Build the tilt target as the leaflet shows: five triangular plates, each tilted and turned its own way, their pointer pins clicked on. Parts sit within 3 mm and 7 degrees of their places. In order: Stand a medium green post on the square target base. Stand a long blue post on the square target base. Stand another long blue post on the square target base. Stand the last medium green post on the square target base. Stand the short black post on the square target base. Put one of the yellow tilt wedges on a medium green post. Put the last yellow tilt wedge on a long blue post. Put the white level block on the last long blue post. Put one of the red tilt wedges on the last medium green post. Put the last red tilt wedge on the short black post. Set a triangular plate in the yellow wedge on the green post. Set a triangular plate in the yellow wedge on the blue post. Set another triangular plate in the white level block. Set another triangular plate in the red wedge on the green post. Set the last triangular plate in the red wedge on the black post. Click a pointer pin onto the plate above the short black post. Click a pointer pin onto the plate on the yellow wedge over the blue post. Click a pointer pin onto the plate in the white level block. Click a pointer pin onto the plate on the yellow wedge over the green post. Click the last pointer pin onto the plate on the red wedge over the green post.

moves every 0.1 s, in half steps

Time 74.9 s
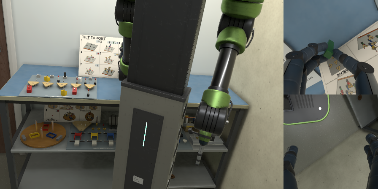C525 R598688500507598519535479591126t500425646i512574647m488574647e571600430 L487632649494600498418497558004t500510644i512486646m488491645e494616564

L628506527500540496500
L628506527500540496500
L628506527500540496500
L628508527500538496500
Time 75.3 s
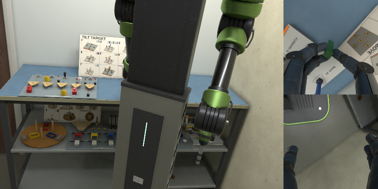C525 R598688500507598519535479591126t500425646i512574647m488574647e571600430 L507633654496600499432498574004t500510644i512486646m488491645e501615566

L627508528502536494500t500494498i500511495m500502500
L616512526502530494500
L603514525502522494500
L578518519502512494500
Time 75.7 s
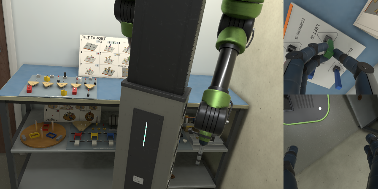C525 R598689500507598519535479591126t500425646i512574647m488574647e571600430 L530636660498600499448500586005t500511645i512487646m488491646e508611570

L555518514500506496500
L529514507
L513506501
hold
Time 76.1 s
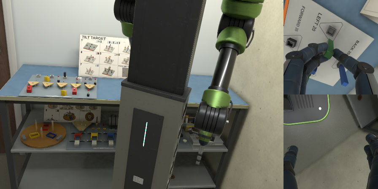C525 R598689500507598519535479591126t500425646i512574647m488574647e571600430 L536638661500600499450500586005t500511645i512487646m488491646e511610572

hold
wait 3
L497498498
hold
L497498498
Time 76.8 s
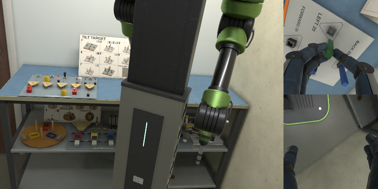C525 R598689500507598519535479591126t500425646i512574647m488574647e571600430 L535639661500600500450500586005t500511645i512487646m488491646e510610572

hold
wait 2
L493500496
L484504492500496500500
L474508488499494497500
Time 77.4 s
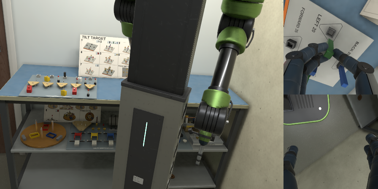C525 R598689500507598519535479591126t500425646i512574647m488574647e571600430 L534639661500600499449500586005t500511645i512487646m488491646e510610571

L471512486499490497500
L476514489499492497500
L484514492498494499500
hold
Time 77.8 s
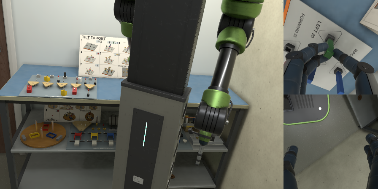C525 R598688500507598519535479591126t500425646i512574647m488574647e571600430 L530641659501600499445502584005t500511645i512487646m488491646e508612569

L497504498
hold
L499500497
hold
hold
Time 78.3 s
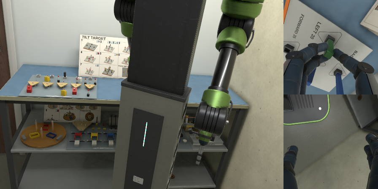C525 R598689500507598519535479591126t500425646i512574647m488574647e571600430 L530642659501600498445502583005t500511645i512487646m488491646e507612569

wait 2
L500502500
L498504499
L499506497
L499506497
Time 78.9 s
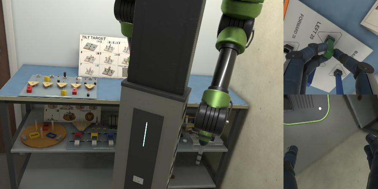C525 R598689500507598519535479591126t500425646i512574647m488574647e571600430 L530643659501600498445502583005t500511645i512487646m488491646e507612569

L499508497
L499510497
L499512497
L499512497
